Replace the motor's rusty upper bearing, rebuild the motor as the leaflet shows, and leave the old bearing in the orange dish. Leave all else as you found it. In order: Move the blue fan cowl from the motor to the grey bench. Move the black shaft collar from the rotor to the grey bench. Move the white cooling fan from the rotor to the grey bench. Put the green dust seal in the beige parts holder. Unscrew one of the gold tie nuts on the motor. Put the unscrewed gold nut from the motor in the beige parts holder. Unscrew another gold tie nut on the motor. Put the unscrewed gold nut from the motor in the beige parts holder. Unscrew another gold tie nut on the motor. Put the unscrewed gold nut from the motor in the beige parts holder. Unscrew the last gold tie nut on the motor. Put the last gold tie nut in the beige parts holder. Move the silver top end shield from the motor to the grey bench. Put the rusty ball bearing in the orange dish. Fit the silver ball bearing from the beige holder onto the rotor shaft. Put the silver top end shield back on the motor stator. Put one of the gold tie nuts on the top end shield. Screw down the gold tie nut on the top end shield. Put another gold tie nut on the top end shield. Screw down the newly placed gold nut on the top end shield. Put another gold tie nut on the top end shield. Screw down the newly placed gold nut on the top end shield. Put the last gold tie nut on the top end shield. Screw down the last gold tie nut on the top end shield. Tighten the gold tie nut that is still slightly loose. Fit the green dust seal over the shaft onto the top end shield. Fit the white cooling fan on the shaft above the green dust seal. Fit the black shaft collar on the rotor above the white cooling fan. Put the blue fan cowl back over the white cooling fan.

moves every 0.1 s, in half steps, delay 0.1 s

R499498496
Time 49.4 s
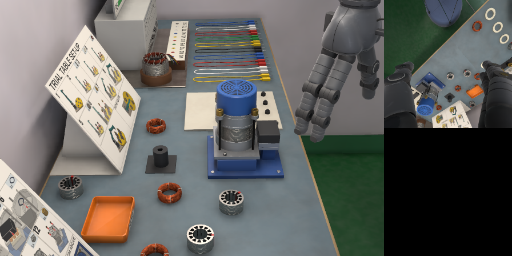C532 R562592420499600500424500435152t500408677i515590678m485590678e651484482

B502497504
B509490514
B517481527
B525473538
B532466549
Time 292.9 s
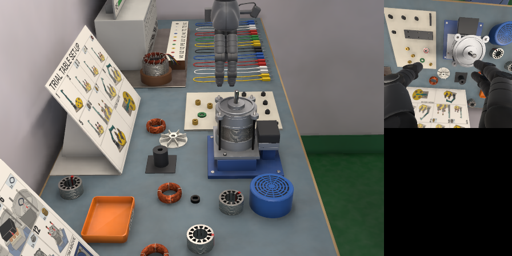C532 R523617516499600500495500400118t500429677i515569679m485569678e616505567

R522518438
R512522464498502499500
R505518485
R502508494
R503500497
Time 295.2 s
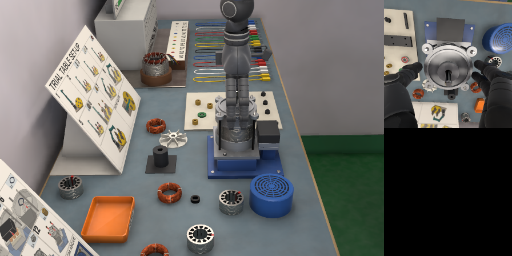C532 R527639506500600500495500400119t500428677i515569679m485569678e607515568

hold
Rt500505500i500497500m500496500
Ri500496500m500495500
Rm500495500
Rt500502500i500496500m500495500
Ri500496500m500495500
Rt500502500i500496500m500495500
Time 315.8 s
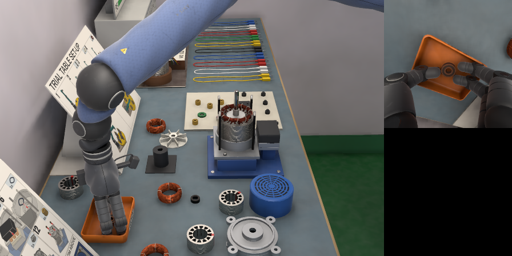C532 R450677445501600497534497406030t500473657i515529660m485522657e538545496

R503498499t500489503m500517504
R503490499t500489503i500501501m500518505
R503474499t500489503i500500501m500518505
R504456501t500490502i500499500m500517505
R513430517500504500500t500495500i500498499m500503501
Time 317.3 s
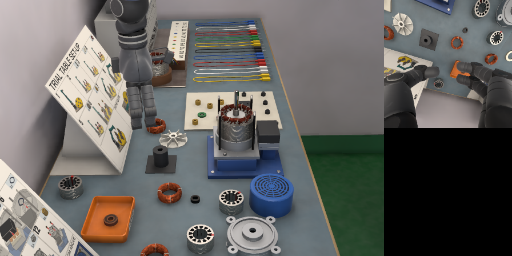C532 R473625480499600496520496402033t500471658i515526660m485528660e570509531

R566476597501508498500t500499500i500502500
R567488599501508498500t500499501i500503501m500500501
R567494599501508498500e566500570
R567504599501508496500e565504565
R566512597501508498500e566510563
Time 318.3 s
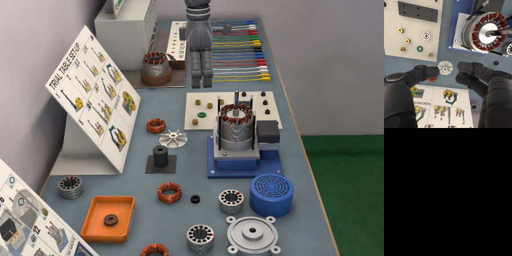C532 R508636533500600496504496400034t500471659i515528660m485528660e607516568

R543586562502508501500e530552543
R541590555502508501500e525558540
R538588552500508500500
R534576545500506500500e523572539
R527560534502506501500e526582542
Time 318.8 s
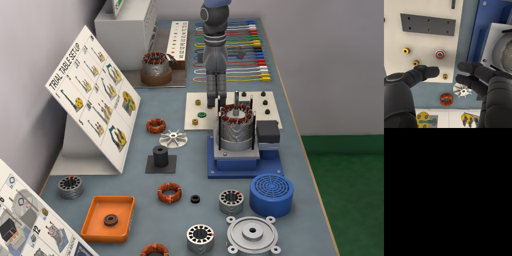C532 R518660549500600496497496400034t500471659i515528660m485528660e615531579

R518540523e519568531
R510520514e510540516
R505506504e506522508
hold
hold
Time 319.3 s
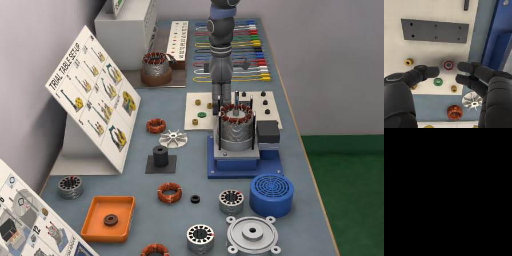C532 R521667553500600496495496400034t500471659i515528660m485528660e619541584

hold
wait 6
R501510496500502500500t500498500i500502500m500503500
R500524494
R500532494t500498500i500502500m500502500
R501532496
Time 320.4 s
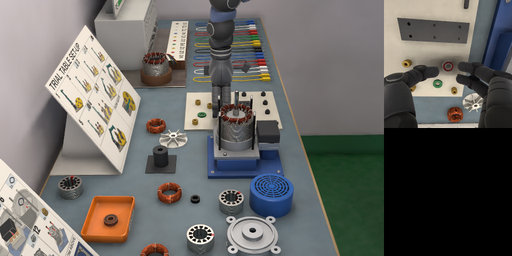C532 R521671553500600496494496400038t500469659i515529660m485530660e617544584

R503526497
R503514497
R503506497
hold
Rt500499501
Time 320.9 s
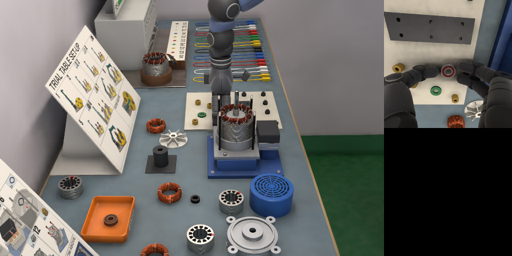C532 R521676553500600497494497400038t500469658i515530660m485530660e617546584

hold
Rt500505501i500496500m500495500
Ri500495500
Ri500495500m500495500
R501500496i500495500m500495500
Rt500501501i500495500m500495500
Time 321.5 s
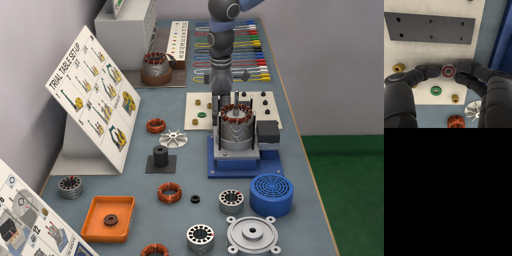C532 R521676553500600497494497400028t500474658i515524660m485524660e617546584

Rt500502501i500495500m500495500
Rt500503501i500495500m500495500
Rt500499501i500501500m500495500
Rt500499500i500499500m500499500
Rt500502499i500497499m500499499
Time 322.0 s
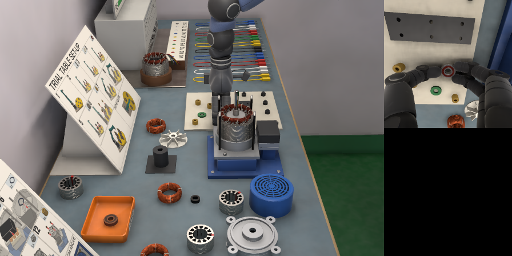C532 R521676553500600497494497400023t500474658i515521660m485519661e617546584

Rt500504498i500495498m500497498
Rt500506498i500495498m500496498
hold
R501494496t500506499i500494498m500495498
R501486496
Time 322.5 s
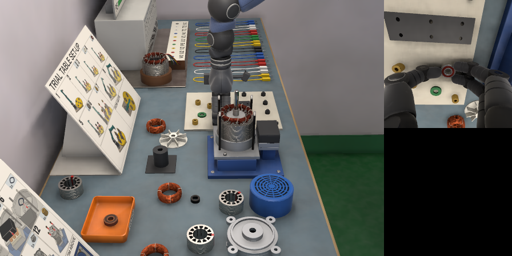C532 R521676553500600497494497400021t500476658i515520660m485519660e617546584

R501478498
R501468496e504488499
R502448486e506472496
R504426474
R505406458
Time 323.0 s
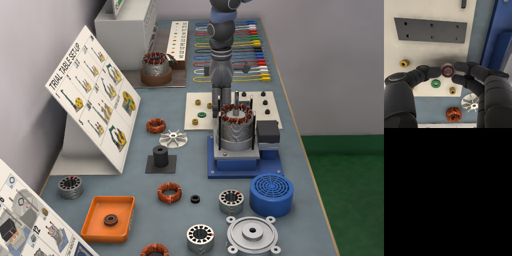C532 R521665550499600496494496400021t500475658i515520660m485519660e619540584

R506394447e506452487
R508390442e503448484
R508392437e502446482
R508398429
R511410420
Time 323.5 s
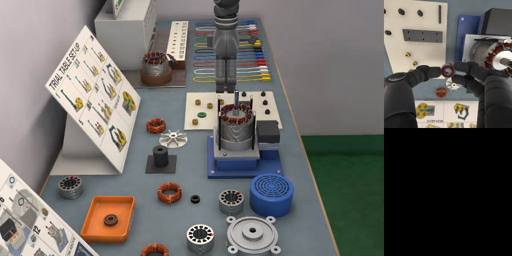C532 R523636534499600497494497400021t500475658i515520660m485519660e621525579

R512426405
R512446397e474462471
R512468405e474450464
R511482421e477456467
R510492442e483480480
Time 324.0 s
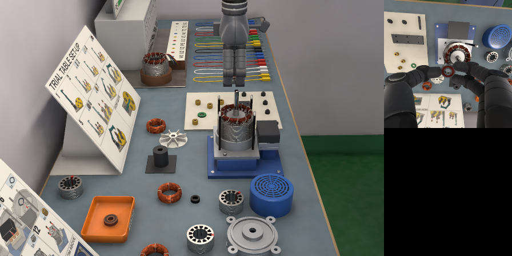C532 R526624510499600497494497400021t500476658i515520660m485519660e615512570

R507498466e492498493
R503500484
R502498494
hold
hold
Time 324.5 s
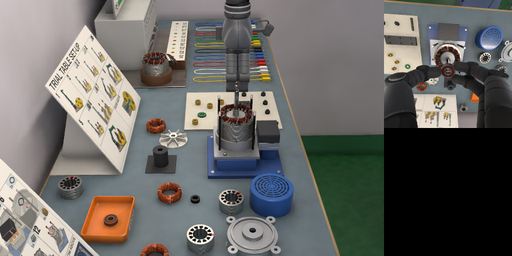C532 R527624506500600496494496400021t500476658i515520660m485519660e614511569

hold
hold
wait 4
R501500496
R500506494
R500508494
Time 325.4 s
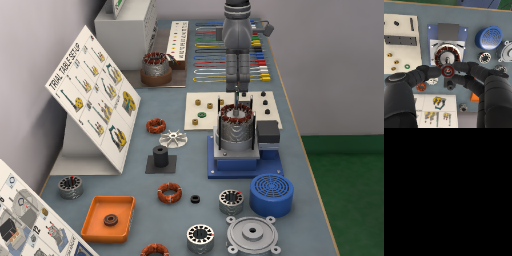C532 R527625505500600496494496400021t500476658i515520660m485519660e613512569

R501508496
R503510499
R501510498
R501508496
R501506496
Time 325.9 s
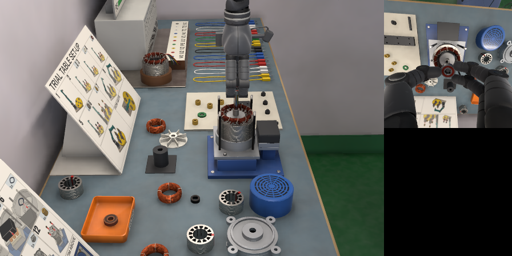C532 R527628505500600496494496400021t500475658i515520660m485519660e612514570

hold
hold
R501498496
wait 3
R501510498
R501522498
R501532496
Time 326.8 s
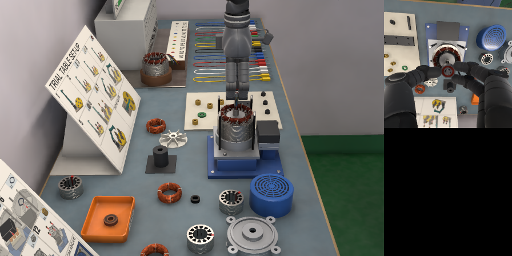C532 R527631505500600496494496400021t500475658i515520660m485519660e611516570

R501534496
R501528496e492516504
R503522497e495510503
R501514496
R501508496
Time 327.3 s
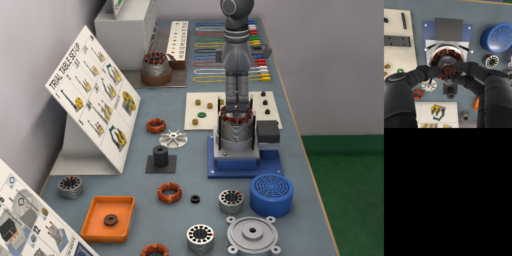C532 R527639505500600496494496400021t500475658i515520660m485519660e608519571

R501502498
hold
hold
R501502496t500504498i500496498m500497499
Rt500501499i500498499m500499499
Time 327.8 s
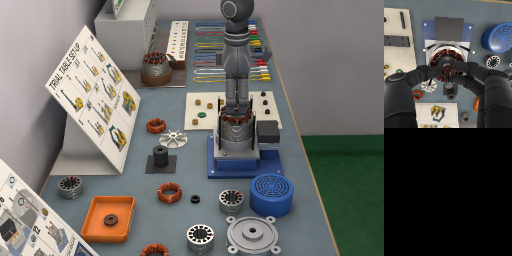C532 R527640505500600497494496400021t500476658i515520660m485518660e608519571

R501500496t500499500i500501500m500501500
Rt500498500i500502500m500502500
Rt500497500i500504500m500504500
Rt500496500i500504500m500505500
Rt500492502i500509500m500510500
Rt500496501i500507500m500508500
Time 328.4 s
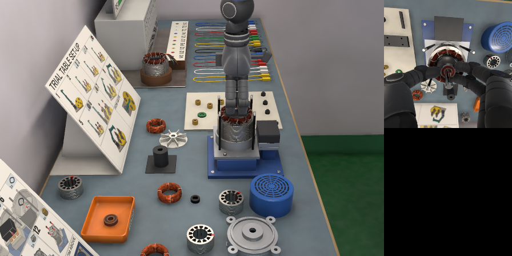C532 R527640505500600496494496400030t500471658i515524660m485523660e608520571

hold
hold
hold
Rt500501500
R503496499
R503488499
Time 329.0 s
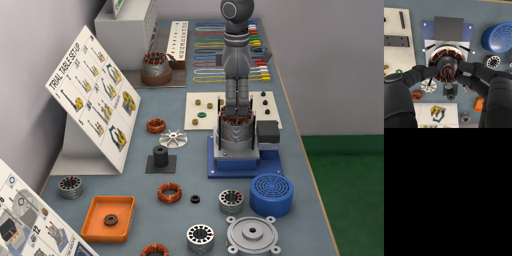C532 R527640505500600496494496400039t500468658i515530660m485530660e609520571

R501476496
R501456496
R501442498
R501440498e516472495
R499448496
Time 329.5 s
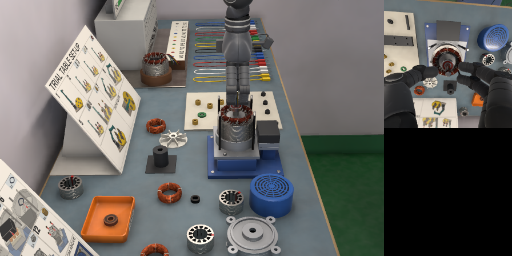C532 R527629505499600496494496400039t500469658i515530660m485530660e612514570

R499462496
R501476498
hold
R501496498
hold
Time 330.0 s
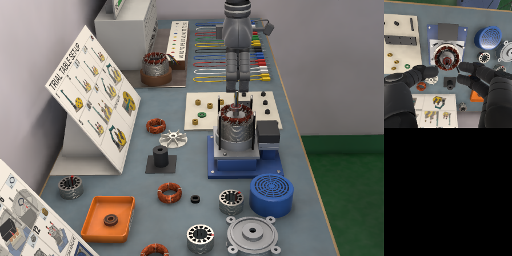C532 R527623505500600496494496400039t500469658i515530660m485530660e613511569

hold
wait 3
R502496494
hold
hold
hold
